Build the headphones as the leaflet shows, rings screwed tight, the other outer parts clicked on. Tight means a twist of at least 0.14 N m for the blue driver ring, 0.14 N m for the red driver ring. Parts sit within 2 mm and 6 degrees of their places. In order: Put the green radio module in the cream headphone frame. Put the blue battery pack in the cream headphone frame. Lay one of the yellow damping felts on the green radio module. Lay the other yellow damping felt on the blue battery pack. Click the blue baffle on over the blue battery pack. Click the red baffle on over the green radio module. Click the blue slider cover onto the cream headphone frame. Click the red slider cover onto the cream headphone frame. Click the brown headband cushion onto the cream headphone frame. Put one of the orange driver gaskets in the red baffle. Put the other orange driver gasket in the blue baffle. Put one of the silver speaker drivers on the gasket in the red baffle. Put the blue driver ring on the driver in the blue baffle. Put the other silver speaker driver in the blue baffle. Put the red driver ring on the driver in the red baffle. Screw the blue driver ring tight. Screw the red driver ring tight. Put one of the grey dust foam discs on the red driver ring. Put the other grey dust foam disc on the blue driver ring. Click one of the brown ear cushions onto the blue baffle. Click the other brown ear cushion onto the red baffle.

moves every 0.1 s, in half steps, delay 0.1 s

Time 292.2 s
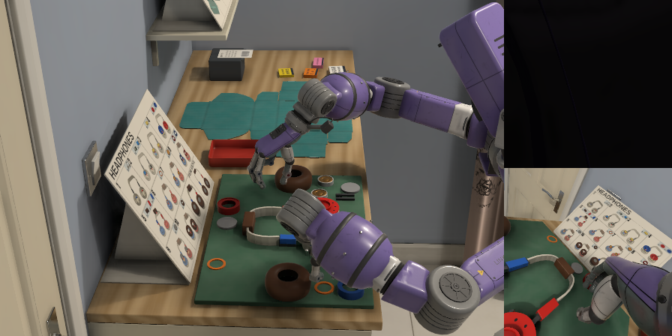C529 R509728642495600498404495472037t515520624i524573625m506573626r490541566e583703701 L533736563496600503452500412025t516481610i516426610m506456572r490459563e580714511

R529500547499482498500 L500512500t500505498i499494499
R528502546500482500500 L500512500t500506499
R528500546500482500500 L499512498501500502500
R530500545499480498500e535500535 L499510498i500499500
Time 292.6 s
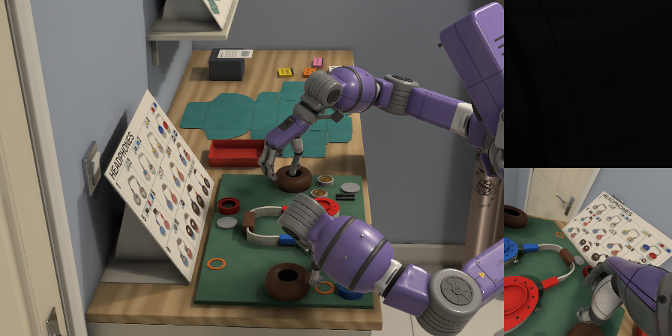C529 R515728652495600498409495459037t515520624i524573625m506573626r490541566e591705710 L533739563494600503452500412031t516484608i516421609m506456574r490460566e581715510

R530500545501482497500 L497510497
R530498545500482500500 L497512499
R528500546500482500500 L498512501500502500500
R523500545500484500500 L500510500
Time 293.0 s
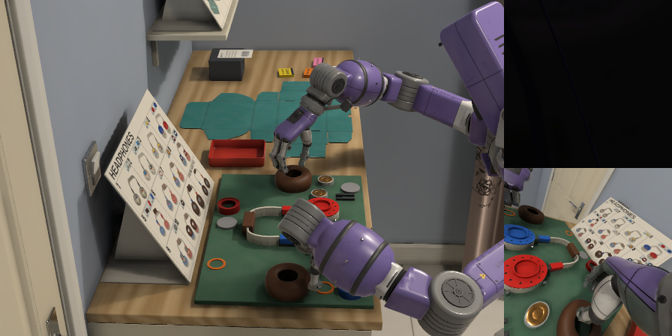C529 R521727661496600497415495447037t515520624i524573625m506573626r490541566e598706717 L533741562493600503451500413032t516485608i516421609m506456574r490460566e582716510

R523502543501484497500 L500510500
R524500540499484498500 L500510500
R523500537500486500500 L501510502
R520500535500488500500 L501510502
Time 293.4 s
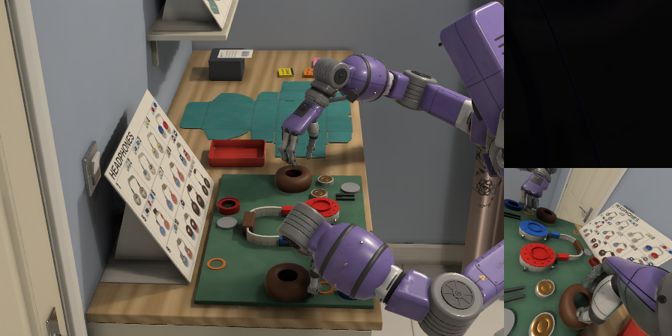C529 R526727670497600497422495438037t515520624i524573625m506573626r490540566e604707722 L533743563493600503451500413032t516485608i516421609m506456574r490460566e582717510

R519500532500488500500 L500508500
R516500530499488498500 L498508501
R516500528499488498500 L498508501
R515502525500490500500 L498506501
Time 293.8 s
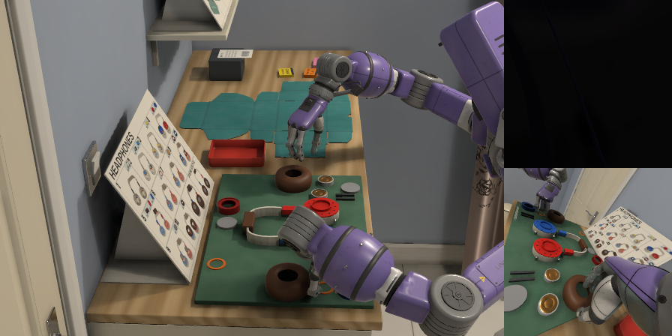C529 R530727677497600496428495431037t515520624i524573625m506573626r490540566e609708725 L533745563493600504451500413032t516485608i516421609m506456574r490460566e582718510

R511502521500492500500 L500506500
R510500516502494499500 L500504500
R505498509
hold
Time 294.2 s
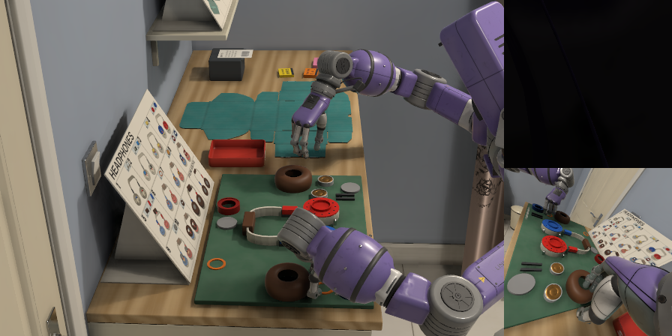C529 R532728681497600497431496427037t515520624i524573625m506573626r490541566e612708726 L533746563493600503451500413032t516485608i516421609m506456574r490460566e582718510

L500500500
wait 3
L500502500
L500504500
L500506500
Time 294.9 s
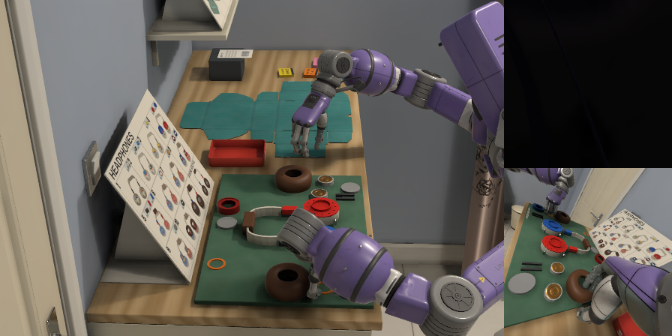C529 R532727681497600497431496427037t515520624i524573625m506573626r490541566e612708726 L533746563493600503451500413032t516485608i516421609m506456574r490460566e582718510

hold
L500502500
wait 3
L500502500
hold
L500504500
hold
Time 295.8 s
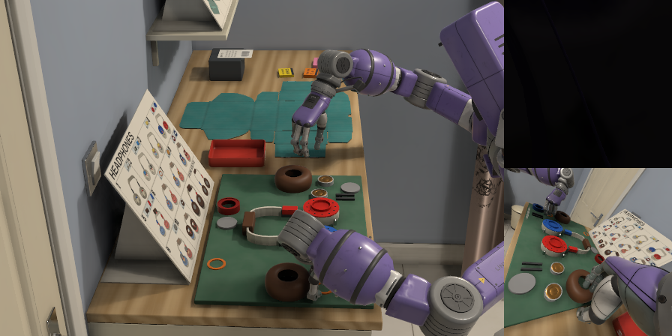C529 R532727681497600497431496427037t515520624i524573625m506573626r490541566e612708726 L533747563493600504451500413032t516485608i516421609m506456574r490460566e582719510

L500504500
hold
hold
Li500499501
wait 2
Lt500497498i500503499
L500502500500500500500t501496498i501505499
hold
Lt501495500i501505500
Li500505500
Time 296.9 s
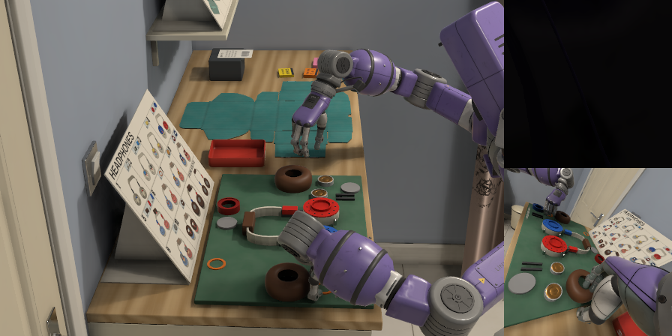C529 R532728681497600497431496427037t515520624i524573625m506573626r490541566e612708726 L533747563493600504451500413026t516482606i516425608m506456574r490460566e582719510

Lt500496500i500505500
Li501505500
Lt499502500i500501500
Lt500500499i501503499m500500498r500500499
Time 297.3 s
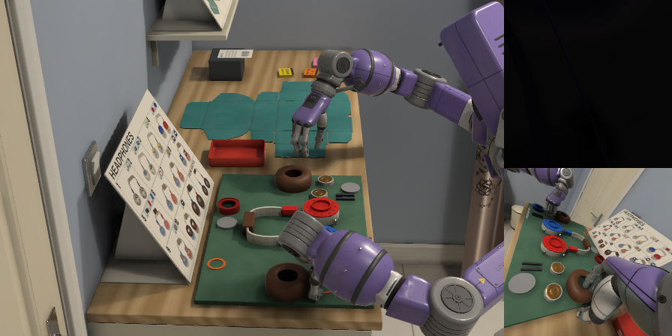C529 R532727681497600497431496427037t515520624i524573625m506573626r490540566e612708726 L533747563493600504451500413021t517479607i517429608m506456574r490460566e582719510

Lt500498499m500500497r500500497
Lt500497499i500505499m500500497
L500498500t500496499i500505499m500500497r500500497
L500494500m500500497r500500497
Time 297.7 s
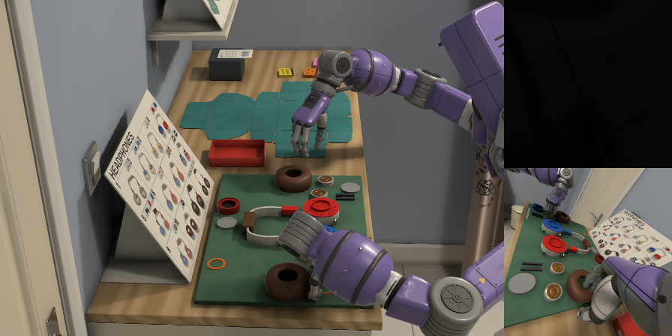C529 R532727681497600497431496427037t515520624i524573625m506573626r490541566e612708726 L533747563493600504451500413021t516479607i517430608m506456572r490459564e582719510

L498490501i501505498m500500497
L500486500m500500497r500500497
L500484500
Lm500500497r500499497
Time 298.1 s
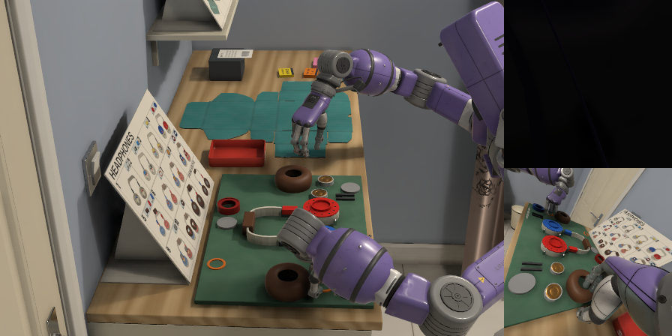C529 R532727681497600497431496427037t515520624i524573625m506573626r490541566e612708726 L532745563493600504451500413021t516479607i517430608m506456568r490459561e582718510

L500496500
hold
hold
hold
L501492502500498500500
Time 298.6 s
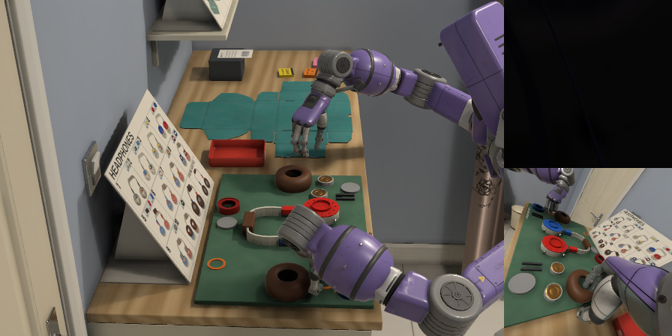C529 R532727681497600497431496427037t515520624i524573625m506573626r490541566e612708726 L533744563493600504451500413021t516479607i517430608m506456565r490458558e582718510

L501484504
L502478506500496500500
L503478509500496500500
L501480515500494500500
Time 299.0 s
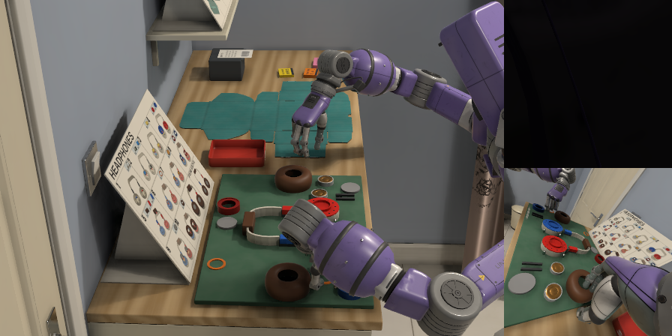C529 R532727681497600497431496427037t515520624i524573625m506573626r490541566e612708726 L533741564493600504453500412021t516479607i517430608m506456565r490458558e581717510

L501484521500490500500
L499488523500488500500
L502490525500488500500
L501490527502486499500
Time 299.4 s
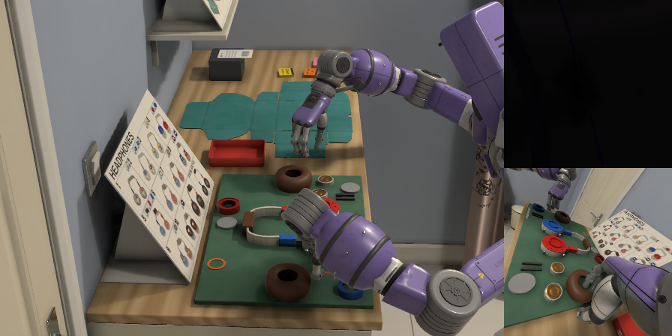C529 R532727681497600497431496427037t515520624i524573625m506573626r490541566e612708726 L533738568493600503459500409021t516479607i517430608m506456565r490458558e581716511

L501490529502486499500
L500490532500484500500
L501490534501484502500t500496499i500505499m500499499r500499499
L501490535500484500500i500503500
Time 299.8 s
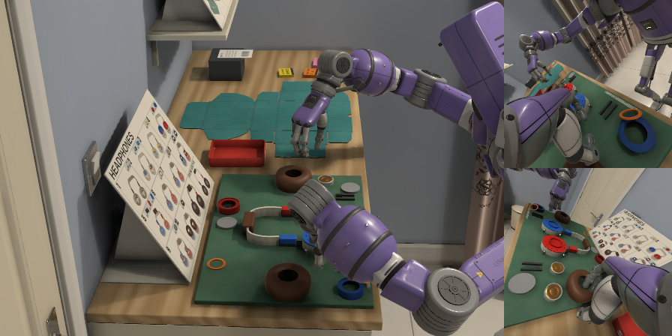C529 R532727681497600497431496427037t515520624i524573625m506573626r490541566e612708726 L533735574493600502469500405016t517476606i518435606m506456565r490458558e580715512

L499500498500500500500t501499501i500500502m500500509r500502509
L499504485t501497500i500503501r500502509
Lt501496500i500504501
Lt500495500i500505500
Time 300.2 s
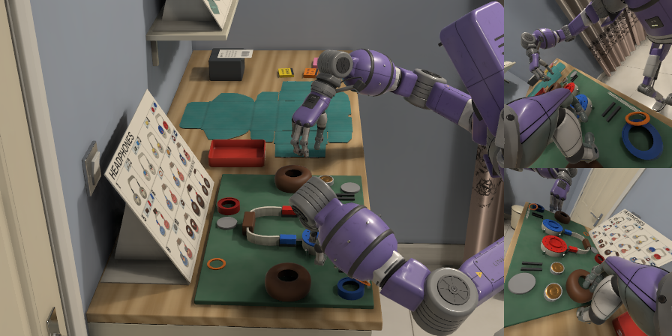C529 R532727681497600497431496427037t515520624i524573625m506573626r490541566e612708726 L533735575492600502470500404011t517473606i518437608m506456573r490460565e580715512

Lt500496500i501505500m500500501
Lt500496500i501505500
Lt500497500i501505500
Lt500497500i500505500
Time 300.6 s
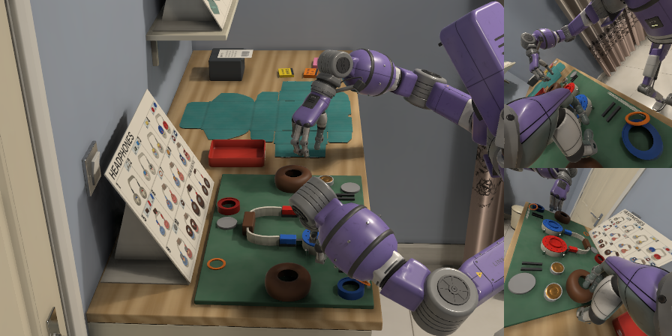C529 R532727681497600497431496427037t515520624i524573625m506573626r490541566e612708726 L533735575492600502470500404003t517468606i519443608m506456574r490460566e580715512

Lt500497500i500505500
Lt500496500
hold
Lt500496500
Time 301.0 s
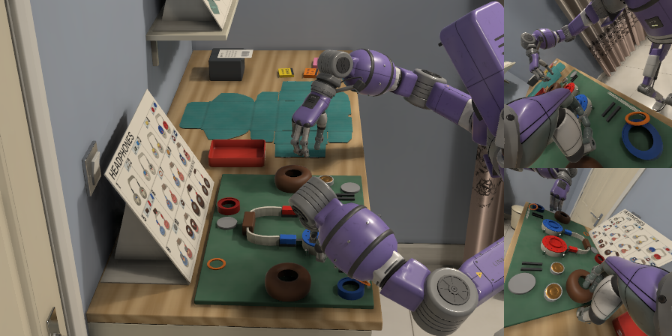C529 R532727681497600497431496427037t515520624i524573625m506573626r490541566e612708726 L533735575492600502470500404000t517464606i519448608m506456574r490460566e580715512

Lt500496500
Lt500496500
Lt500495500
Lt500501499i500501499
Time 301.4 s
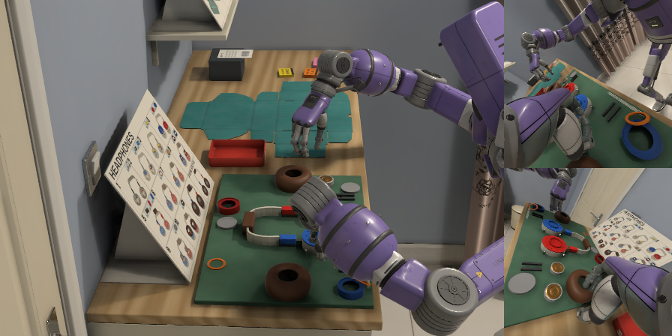C529 R532727681497600497431496427037t515520624i524573625m506573626r490541566e612708726 L533735575492600502470500404000t517460607i519448609m506456574r490460566e580715512

L503500497500498500500t500508501i499494500
L506500492500494500500t497518502i497481501
L507500489499492498500t498522502i497476501
L506500487499492498500i497479500
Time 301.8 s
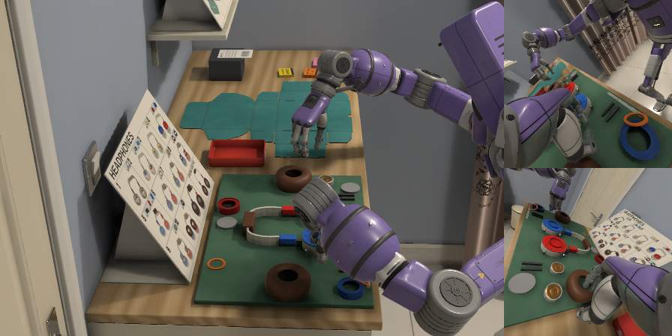C529 R532727681497600497431496427037t515520624i524573625m506573626r490541566e612708726 L534735574492600502473500404010t516471609i517436609m506456574r490460566e581716511

L506500487499490498500t501511500i499489499
L508502487500488500500t500505499
L509502484500486500500
L513502481499486498500
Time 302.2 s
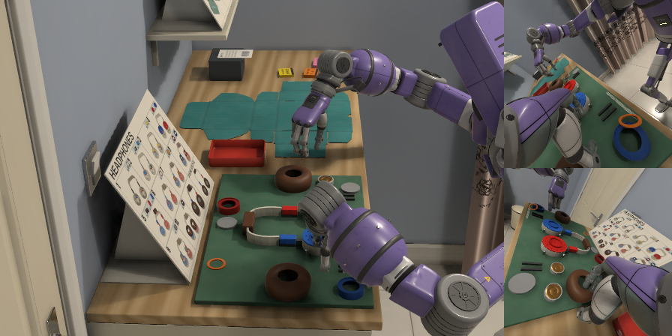C529 R532728681497600497431496427037t515520624i524573625m506573626r490541566e612708726 L535735571493600501480500402032t516485608i516421609m506456574r490460566e583716508

L513500481499486498500
L511500482501484497500
L512500479501484497500
L512502479499484498500
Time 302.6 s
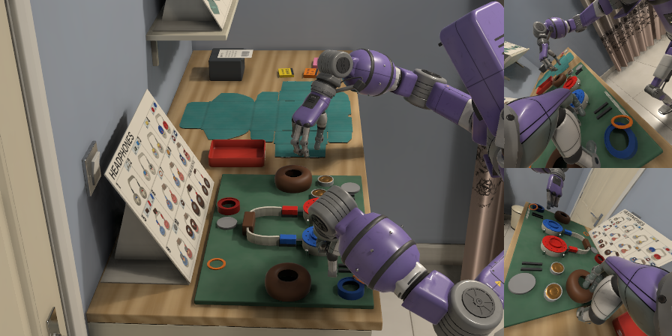C529 R532728681497600497431496427037t515520624i524573625m506573626r490541566e612708726 L538736567494600500491500400032t515486608i516421609m506456574r490460566e588716503

L512502479499484498500
L511502477499482498500
L513502477501482497500
L513502477502482499500
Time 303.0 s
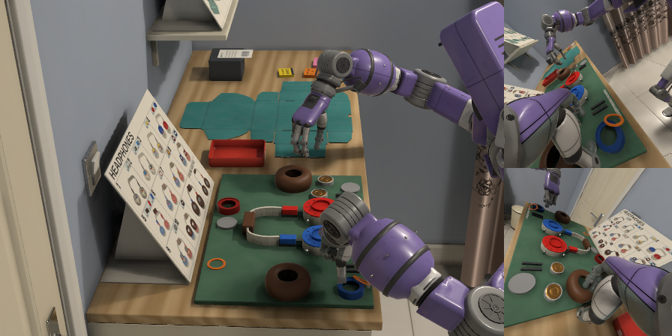C529 R532728681497600497431496427037t515520624i524573625m506573626r490540566e612708726 L540736563496600499504500400032t515486608i516421609m506456574r490460566e593716499

L514502478500482500500
L516502478499482498500
L516500478499482498500
L516500478501484497500
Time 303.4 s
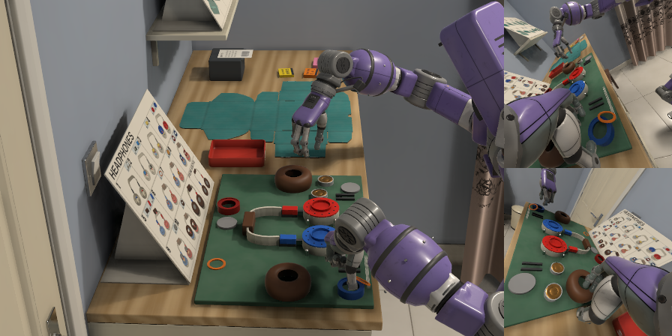C529 R532727681497600497431496427037t515520624i524573625m506573626r490541566e612708726 L544736558497600499517500401032t515486608i516421609m506456574r490460566e600715494

L512502479501484497500
L510504480501484497500
L511504482499484498500
L511506484499486498500
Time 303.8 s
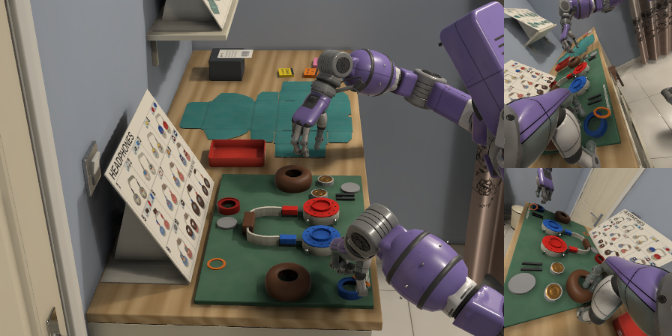C529 R532727681497600497431496427037t515520624i524573625m506573626r490541566e612708726 L546737554498600500528500404032t515486608i516421609m506456574r490460566e606714490

L511508488501488497500
L508510491502488499500
L506510494500488500500
L504510494499490498500
